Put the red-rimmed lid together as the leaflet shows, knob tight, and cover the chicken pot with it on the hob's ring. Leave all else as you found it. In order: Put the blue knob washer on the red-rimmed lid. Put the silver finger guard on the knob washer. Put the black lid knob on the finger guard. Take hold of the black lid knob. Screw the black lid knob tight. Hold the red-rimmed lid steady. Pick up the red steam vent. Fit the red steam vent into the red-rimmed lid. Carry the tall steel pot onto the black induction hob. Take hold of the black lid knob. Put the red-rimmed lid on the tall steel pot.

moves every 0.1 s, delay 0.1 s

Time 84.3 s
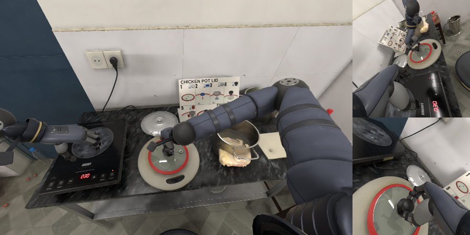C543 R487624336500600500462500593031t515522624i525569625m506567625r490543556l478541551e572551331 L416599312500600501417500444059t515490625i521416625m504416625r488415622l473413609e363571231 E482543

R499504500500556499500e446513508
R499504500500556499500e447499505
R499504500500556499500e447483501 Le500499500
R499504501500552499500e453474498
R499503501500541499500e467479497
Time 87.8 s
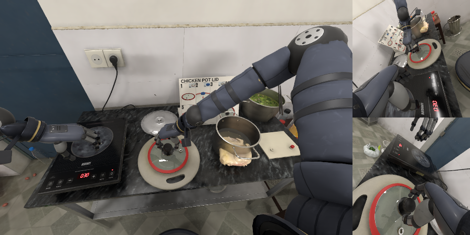C543 R487624336500600500401500515049t515515625i524579625m506578625r490541566l479539560e570523326 L416599312500600500417500444059t515490625i521416625m504416625r488415622l473413609e364571231 E482543

R499500499500480500500e534552504
R501500500500477500500e530553502
R502500501500477500500e515546502
R500500500500473500500e507540502
R500501500500463500500
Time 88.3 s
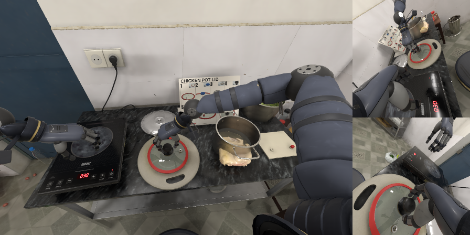C543 R487624336500600500403500477049t515515625i524579625m506578625r490541566l479539560e580547328 L416599312500600500417500444059t515490625i521416625m504416625r488415622l473413609e363571231 E482543

R501501500500454500500
R500500500500449500500
R499500500500447500500e457511512
R499500500500446500500e451504511
R500500500500446499500
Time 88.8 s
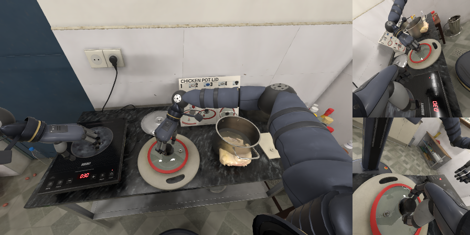C543 R487624336499600500447500415049t515515625i524579625m506578625r490541566l479539560e568556332 L416599312500600500417500444059t515490625i521416625m504416625r488415622l473413609e363571231 E482543

R500500500500446499500e451496505
R500500500501446499500e451489503
R499499500502446499500
R500500500502446499500e465493498
R500500501501447499500
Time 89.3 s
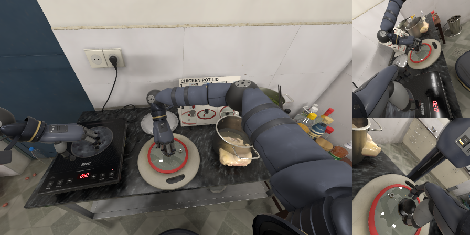C543 R487623335499600499551500414049t515515625i524579625m506578625r490541566l479539560e541554334 L416599312500600500417500444059t515490625i521416625m504416625r488415622l473413609e364571231 E482543

R501500501501449499500e478487497
R501500501502458499500
R501500501502471499500
R500500501501485500500
R500500501500495500500
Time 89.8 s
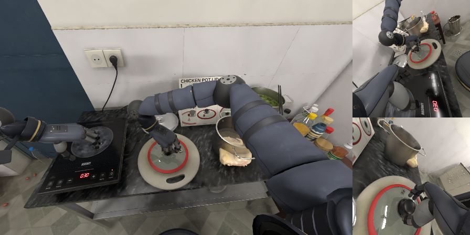C543 R487624336500600500596500471049t515515625i524579625m506578625r490541566l479539560e534550333 L416599312500600500417500444059t515490625i521416625m504416625r488415622l473413609e364571232 E482543

hold
hold
hold
R499499500500501500500t500505500i500495500m500496501
R498498500500502500500t500512500i500488500m500489501
R499498499500503500500t500512500m500489500
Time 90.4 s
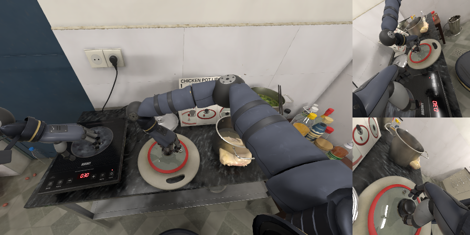C543 R486623336500600500596500471044t515517625i524576626m506577625r490541566l479539560e533550333 L416599312500600500417500444059t515490625i521416625m504416625r488415622l473413609e364571231 E482543

R500499499500503500500t500506499i499497500m500497499r500500499
R500500499500505500500t501512497i499497499m500498498r500500497l500500498
R500500500500510500500t502521494i498493498m500494497l501500497
R501499500500519500500t502521494i499490497m500491497r500500497
R501499500500529500500t502522494i499487496m500488496r500500497l501501497e509504502
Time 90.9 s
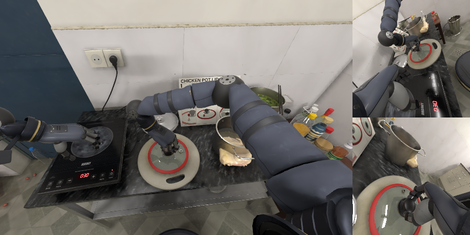C543 R486623336500600500591499459032t515524624i524571626m506572625r490540563l479539557e534551333 L416599312500600500417500444059t515490625i521416625m504416625r488415622l473413609e364571231 E482543

R500500500500541500500r500500497
R500500500501551500500i498487497r500500497l500500498e523506503 Le500500500
R501500500500555500500r500500497l500500498
R500499500500555501500e538505502
R500500500500556501500t503522494r500501497l500501498
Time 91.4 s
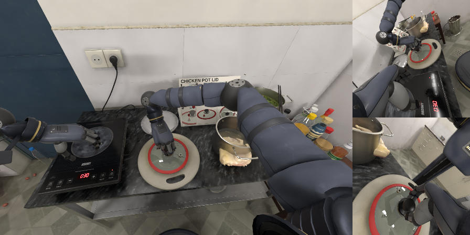C543 R486623336501600500530499405031t514524624i524570625m506571625r490540559l479540554e547554334 L416599312500600500417500444059t515490625i521416625m504416625r488415622l473413609e364571231 E482543

R500500500500556501500e548500497
R501500500500556501500
R501500500500556500500r499501499l500501499e549492491
R501500499500556500500
R500500499501554501500
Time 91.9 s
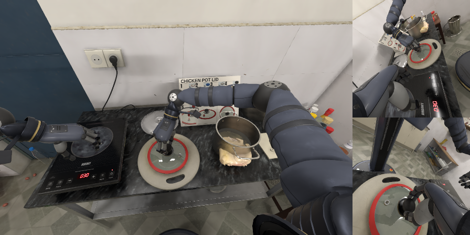C543 R486623336501600499433500426031t515524624i524570625m506571625r490542557l478541552e572552331 L416598312500600500417500444059t515490625i521416625m504416625r488415622l473413609e363571231 E482543

R500500499501545501500t504522494r500501499l500501499e529481489
R500500500500537501500
R500501500500533500500e504466495
R500500500501529500500
R500500499501525500500
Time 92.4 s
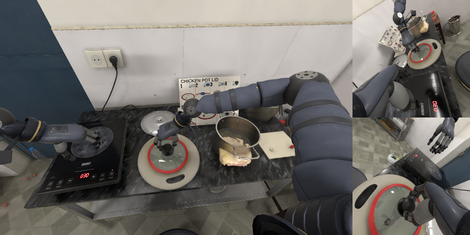C543 R486623336500600500400500492031t516524624i524570625m506570625r490543556l478542551e579537327 L416599312500600500417500444059t515490625i521416625m504416625r488415622l473413609e363571231 E482543

R500501499500522500500e494483499
R500501498499521500500e507505499
R501501499499521500500e515523499
R500501500500525500500e515535500
R500501500500536499500e512550501
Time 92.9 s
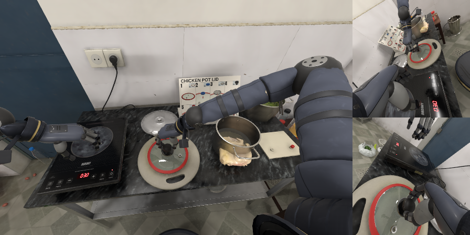C543 R486623335500600500405500532031t516524624i524570625m506570625r490543556l478542551e582541326 L416598312500600500417500444059t515490625i521416625m504416625r488415622l473413609e363570231 E482543

R501501501500547500500
R501501502501553500500
R500501502501556500500
R499501501500557500500t502523493m499491497e452518515
R500501501500557499500e444513513
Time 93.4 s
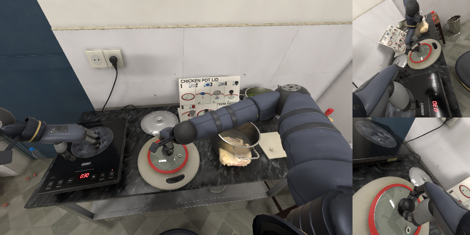C543 R486623336499600500465500594031t516524624i524570625m506570625r490543556l478542551e570558331 L416599312500600500417500444059t515490625i521416625m504416625r488415622l473413609e363571231 E482543

R500501500500557498500e444510510
R501501499499557498500e446495507
R501502499499556499500e448479504
R501501499500554498500e452473501
R501501499499544498500e464477498 Le500498500
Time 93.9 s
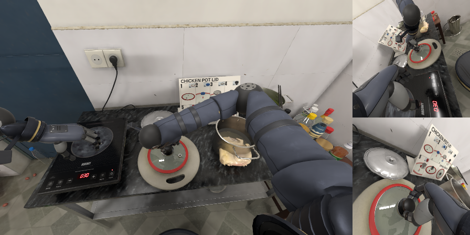C543 R486623336499600501562500578031t516524624i524570625m505570624r490543556l478542551e543552334 L416598312500600500417500444059t515490625i521416625m504416625r488415622l473413609e364570231 E482543

R501501500499532499500e475483497
R501501500499517500500
hold
Rt501522494m501491498
hold
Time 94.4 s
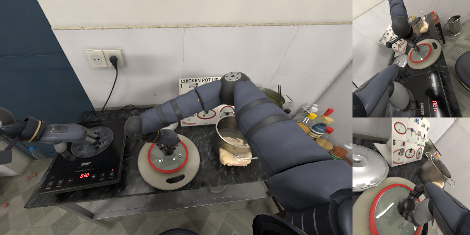C543 R486623336500600500588500548031t516524624i524570625m506570625r490543556l478542551e537548333 L416599312500600500417500444059t515490625i521416625m504416625r488415622l473413609e363570231 E482543

Rt501517496i499491498m500493499
R501501500500499499500t500506499i500497499m499498499e497493499
R501501499500496500500t500499500i500501500m499501500e498489499
R501501499499490500500t500498500i500503500m500502500e500487499
R501500500499482500500t500497500i500503500m500503500
R501500500500467500500t500496500i500504500m500505500
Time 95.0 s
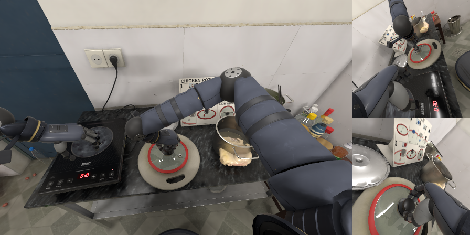C543 R486624336500600500582500557036t516521624i524572625m505572625r490543556l478542551e537543333 L416599312500600500417500444059t515490625i521416625m504416625r488415622l473413609e364570231 E482543

R501500500500454500500t499493500i500506500m500506500r500500503l501498503
R500499500500448500500t499495500m501505500r500499504l501497504
R500500499500447500500r500498507l500499504
R500500499500447500500r500499504l501498503e542486497
R501499500500447501500r500500504l501498503
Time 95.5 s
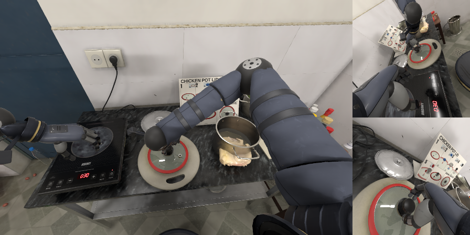C543 R486624335501600500510500600048t515515624i524578625m506578625r490541561l478540555e553536333 L416599312500600500417500444059t515490625i521416625m504416625r488415622l473413609e363570231 E482543

R501499500500447501500r500500502l501499503
R501500500500447501500r500500502l500500502e554505489
R500500500500447500500r500500502
R500500500500450501500l500500501
R499498501500464501500r500499501l500500501
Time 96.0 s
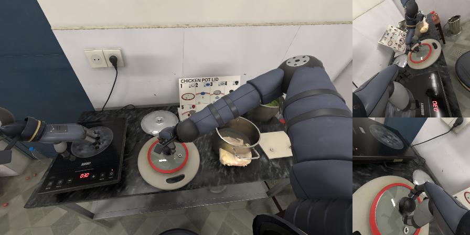C543 R486624335501600500429501570049t515515624i524579625m506578625r490541564l479539558e573535329 L416598312500600500417500444059t515490625i521416625m504416625r488415622l473413609e363570231 E482543

R499498502500480501500r500499501
R499499501499489501500
R500500501499491501500
R501500501500490500500
R500500500500490500500
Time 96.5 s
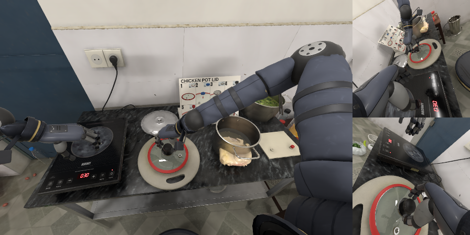C543 R486623335500600500406500535049t515515624i524579625m506578625r490540566l478539559e573527326 L416599312500600500417500444059t515490625i521416625m504416625r488415622l473413609e363570231 E482543

R500500500500490500500e483481498
R500500501500490499500e488488499
R500499501500490499500e498498500
R500500500500490500500e506507501
R500500500500486501500
